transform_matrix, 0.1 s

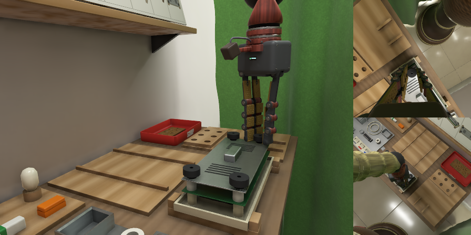R 451 -212 905, -1 0 -100, -34 94 1, 25. Camera 705 248 1056, -16 -96 -22, -98 18 -3
matrix: -0.942 -0.335 -0.013 0.451 -0.335 0.942 0.005 -0.212 0.010 0.009 -1.000 0.905; gripper: 0.025

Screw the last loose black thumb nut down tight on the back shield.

matrix: -0.983 0.181 -0.013 0.452 0.181 0.983 -0.001 -0.213 0.012 -0.003 -1.000 0.905; gripper: 0.022
